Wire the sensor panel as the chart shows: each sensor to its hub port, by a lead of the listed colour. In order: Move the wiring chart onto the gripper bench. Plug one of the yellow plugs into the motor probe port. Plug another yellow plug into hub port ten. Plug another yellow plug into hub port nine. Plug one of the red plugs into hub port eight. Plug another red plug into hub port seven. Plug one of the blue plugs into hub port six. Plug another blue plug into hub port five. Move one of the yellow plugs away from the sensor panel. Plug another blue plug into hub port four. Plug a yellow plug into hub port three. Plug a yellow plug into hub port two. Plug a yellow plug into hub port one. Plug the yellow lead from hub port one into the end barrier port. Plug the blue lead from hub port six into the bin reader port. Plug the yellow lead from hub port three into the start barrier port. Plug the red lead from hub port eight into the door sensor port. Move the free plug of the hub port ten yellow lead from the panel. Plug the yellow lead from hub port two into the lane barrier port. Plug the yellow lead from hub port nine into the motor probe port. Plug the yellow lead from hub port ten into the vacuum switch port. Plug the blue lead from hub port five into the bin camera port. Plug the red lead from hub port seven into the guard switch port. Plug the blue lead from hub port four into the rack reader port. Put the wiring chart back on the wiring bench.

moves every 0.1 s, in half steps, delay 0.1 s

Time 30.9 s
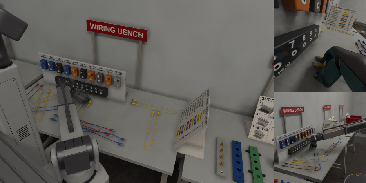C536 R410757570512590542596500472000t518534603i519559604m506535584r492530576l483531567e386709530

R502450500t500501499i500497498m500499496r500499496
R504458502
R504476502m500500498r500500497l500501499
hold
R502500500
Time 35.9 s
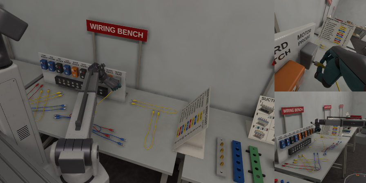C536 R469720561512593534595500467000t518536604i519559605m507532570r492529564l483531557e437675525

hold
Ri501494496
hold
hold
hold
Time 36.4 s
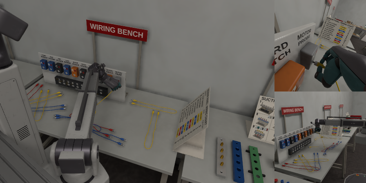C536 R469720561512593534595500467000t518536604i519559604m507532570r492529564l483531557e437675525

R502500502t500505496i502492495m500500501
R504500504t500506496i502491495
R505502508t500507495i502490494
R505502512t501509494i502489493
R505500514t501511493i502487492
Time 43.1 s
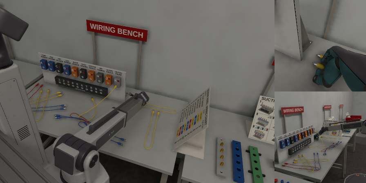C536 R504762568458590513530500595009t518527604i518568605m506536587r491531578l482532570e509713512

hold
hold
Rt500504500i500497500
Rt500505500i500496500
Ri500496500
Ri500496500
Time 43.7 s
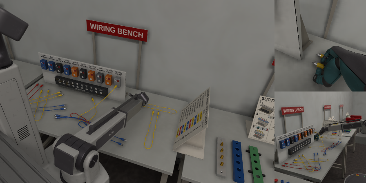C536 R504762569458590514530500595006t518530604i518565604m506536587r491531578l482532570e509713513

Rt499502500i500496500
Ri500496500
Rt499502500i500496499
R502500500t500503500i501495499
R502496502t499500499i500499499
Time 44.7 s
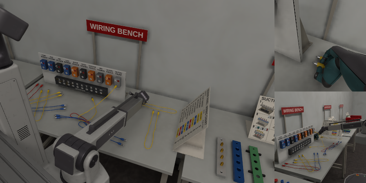C536 R504759569458590513530500595000t518534603i519559604m506534583r492531575l483531567e509710513

R500446500r500499496
R500452500
R500466500
hold
hold
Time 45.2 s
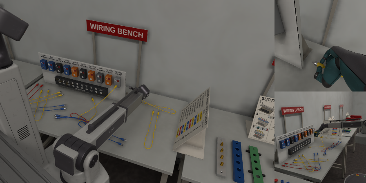C536 R504746569458590513530500595000t518534604i519559604m507534579r492529572l483531563e508700513

hold
R499498492496494500500t500502498i501496498m500500499r500500498
R495496484490484499500t500503498i501495498m500500497r500500496l501500498
R488494477482472499500t500504498m500499496r500499496l501500497
R480492471474462500500i501494497m500499496r500499496l501500497
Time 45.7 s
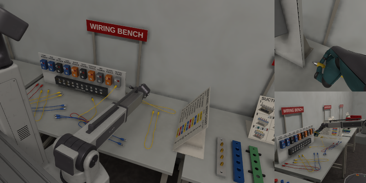C536 R503746567458590508525503597000t518535604i519559604m507534578r492530571l483531563e509698513

R471490464464452499500t500505497i501493496m500499496r500499496l501500497
R463486457456446497500t500506497i501492496m500499496r500500496
R452482450448450500500t501507496i502492495m500500496l500500498
R444478446444464502500t501508496i502491495r500500497
R450476448450496506500t500509495i502490494m500500498
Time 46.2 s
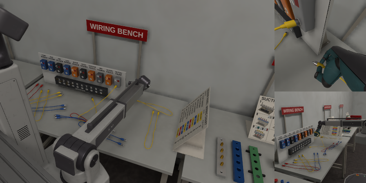C536 R494743555465585461486536592000t518535604i519559604m507532572r492529566l483531558e509690526

R464476453461530509500t500510494
R483480461473554510500
R490484475483568507500r499501498
R467492495488566497500
R433496513491554483500
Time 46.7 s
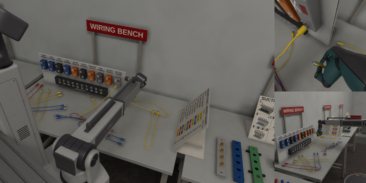C536 R485737544445567451506562578000t518536604i519558604m507532570r492528564l483531557e504686522

R400498526492532471500
R378498534493514464500
R364494537497502460500
R360490535501496460500
R356488535505492459500t501510494i503489493r500500499
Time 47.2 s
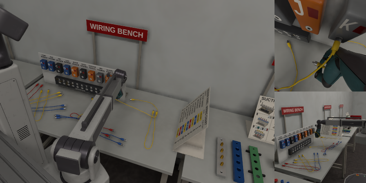C536 R459737550452579461543559568000t518536604i519558604m507532570r492529564l483531557e469681524

R362488535507494459500
R368490530511502463500
R376494528515514467500
R383502523522532472500
R399510520526546476500
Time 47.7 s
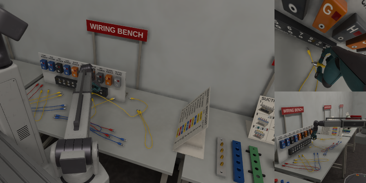C536 R422735559483593469561535571000t517536605i524556602m507532570r492529564l483531557e421678528

R431516511531558482500t502511492i497492496
R466520505535564485500
R510522497537566489500
R543524491540566493500
R569524487540566495500i502490494
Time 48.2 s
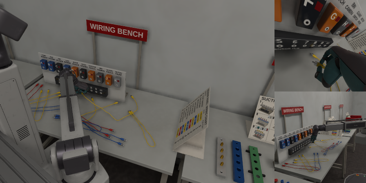C536 R408739563492600504594506534000t518536605i519557603m507532570r492529564l483531557e396687524

R581526484540566495500
R585524483536560495500
R581522484532550496500
R564518499524536496500
R545516517514522499500
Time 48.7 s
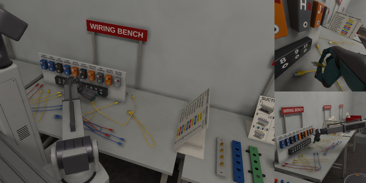C536 R428745560508592539598499480000t518536605i523557603m507532570r492529564l483531557e404697519

R528510526t501509493i497492496m500500499l501500500
R516504525t501506495i497495498
R509500515t501505495i498496498
Rt500505496
hold
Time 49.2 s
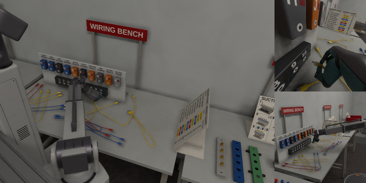C536 R435748565513589543596501471000t518536605i519558604m507532569r492529564l483531556e408701524

Rm500500501
hold
R503500508
R506502520
R510502525
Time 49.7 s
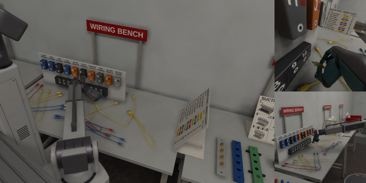C536 R435747565513589543596500471000t518536605i519558604m507532570r492529564l483531556e408701525

R514502527
R512502523
R507500515
R505498510
R505498508
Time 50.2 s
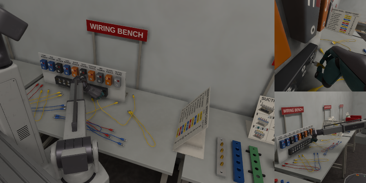C536 R437748571513589543596500471000t518536605i519558604m507532570r492529564l483531556e409701531

R504498506t499504496i501494497l501500501
R504496506t499505496
R502494506t500506496i501493496
R500492504t500507495i501492495
Rt501508495i502491495
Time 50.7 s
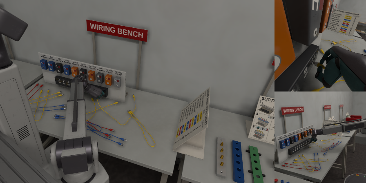C536 R438747573513589543596500470000t516536604i519558604m507532570r492529564l483531557e410701532

Rt501509494i502490494
Rt501510493i502489493
hold
Rt501508494i502491494m500500499
Rt500504496i501494496
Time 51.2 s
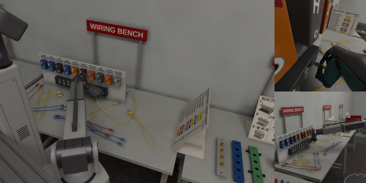C536 R437747573513589543596500471000t516536605i519558604m507532570r492529564l483531557e409700532

Ri501494497
Rt500505496i500493496
Rt501504497i501494497
Rt500504497
hold
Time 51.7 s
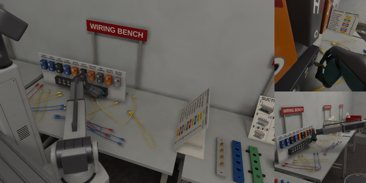C536 R437747573513589543596500471000t516536604i519558604m507532569r492529564l483531557e409700532

Rt500505496i501492496m500500501
R504500502t500507495i501491495
R504500506
R505500508t501508494i502490494
R505500512t502510494i503488493
R505500516t502512492i503487491
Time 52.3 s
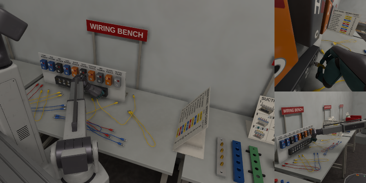C536 R438747573513589543596500470000t515536604i519558604m507532570r492529564l483531557e410700533

R505500518t502513491i503485490
R507502517t504515490i504484489
R507502515t504516488i504482487
R505502510500500500500
hold
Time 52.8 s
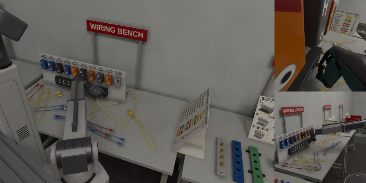C536 R438747576513589543595500470000t514537604i519558604m507532570r492529564l483531557e410700535

hold
hold
R500502502
R498500498
R498500496500500500500
R498500496t503513493i502486491
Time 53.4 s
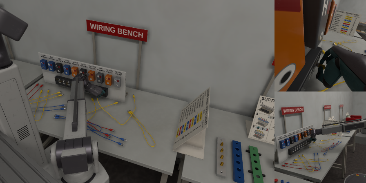C536 R438747576513589544595500470000t515537604i519558604m507532570r492529564l483531557e410700535

R498498498t501505497i501495497l501500500
R500498500t499500500i500501500r500500501l499500500
Rt499499500i499501500r500500501l500500501
Rt499498500i499501500r500500499l500500501
R502500498i499501500r500500499l501500500
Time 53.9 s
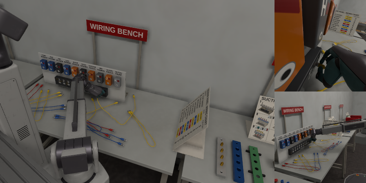C536 R438746575513589544595500470000t515536605i519559604m507532570r492529565l482531557e410700534

R502500494t500496500i500503500
R499492488t501494500i499507501m500501505r500500503l500500504
R496484480t502493500i499509501m499502510
R492474469i499506501m499502511r499501509l500500509
R487470459500498500500i499502500m499503510
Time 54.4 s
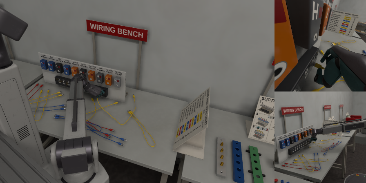C536 R437744572513589544595500470007t516529605i518567605m507533577r492529567l482531560e409699532

R475466458500490500500t501499500m500502507l500501508
R463470465500478500500m500501503r500501503l500501506
R455486483500462500500m500501503r500501503l500502505
R454504504500450500500r500501503l500501502
R469526510498452500500l500501502
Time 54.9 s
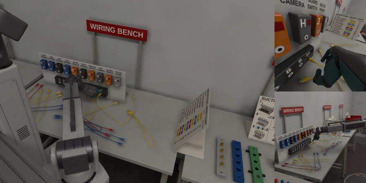C536 R427738564504589546600500491010t517527605i517568605m506536586r492531577l482532569e405693518

R491540509498462500500
R506538506498476500500
R512528501498486500500
R510516501
R506506500
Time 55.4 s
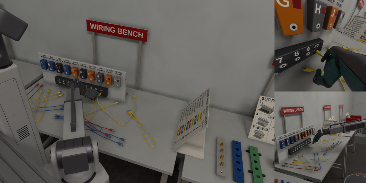C536 R425746565493590543599499517010t517527605i517568605m506536587r492531578l482532570e408699512

hold
hold
R501512512500496502500
R498526524500490502500
R497542536500486500500
R495550541500484500500
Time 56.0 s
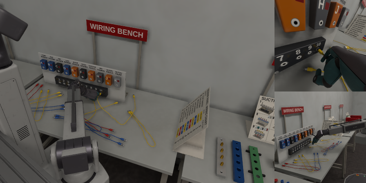C536 R424749568491590543598500520010t517527605i517568605m506536587r492531578l482532570e409702514

R497550532500486500500
R502554530
R506546520498494506500
R500522504
R500506496500498502500
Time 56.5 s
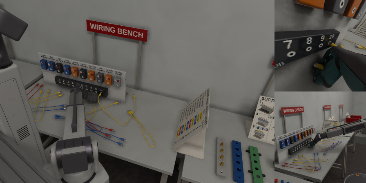C536 R423762576488590542596499529010t517527605i517568605m506536587r492531578l482532570e410713519

hold
hold
Rt500503500i500497501
Rt500505500i500496500
hold
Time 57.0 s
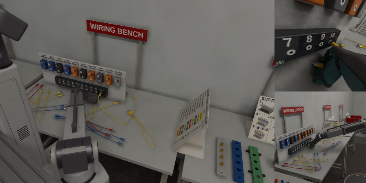C536 R423762575487590542595500530009t518528604i518567605m506536587r492531578l482532570e410713519

Ri501496500
Ri501496500
Rt499502500i500496500
Rt499502500i500496499
R502500500t499503500i500498500
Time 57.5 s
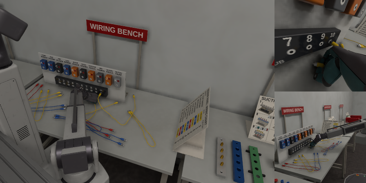C536 R423762575487590542595500530001t518533604i519561604m506536587r492531578l482532570e410713519

R502496500t499500500
R502490500t500503498i501496498m500499498r500500498l501500498
R502480500i501495497m500498496r500499496l502499496
R502470498t500502499i500497498m500498496
R502460500t500502499m500498496r500499496l501499496
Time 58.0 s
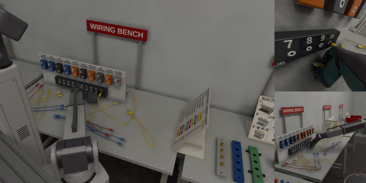C536 R423760575487590542595500530000t518534604i519559604m506535585r492531577l482532569e410711519

R500452502m500499496r500499496l501500497
R500450502r500499496
R502456498
R502468498m500500498r500500497
hold
